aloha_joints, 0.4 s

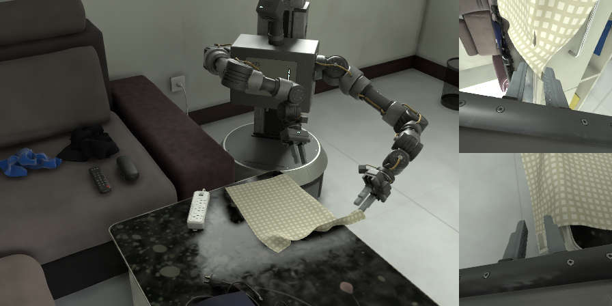R joints 104 -24 -105 103 -78 -44 -14, 468 188 35, 71 36 -60, 65 -66 38, 26. L joints 44 60 -35 87 -39 3 137, 684 415 33, 78 -48 -40, -16 46 -87, 26. Torso joints 211. Camera 2007 321 1026, -82 -22 -53, -26 97 0
[0.773, 1.046, -0.613, 1.517, -0.682, 0.044, 2.394, 0.24, 1.815, -0.415, -1.825, 1.801, -1.369, -0.774, -0.251, 0.24, 0.211]

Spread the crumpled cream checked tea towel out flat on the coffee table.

[0.853, 1.090, -0.618, 1.575, -0.768, 0.027, 2.381, 0.24, 1.927, -0.393, -1.795, 1.884, -1.362, -0.693, -0.189, 0.24, 0.210]
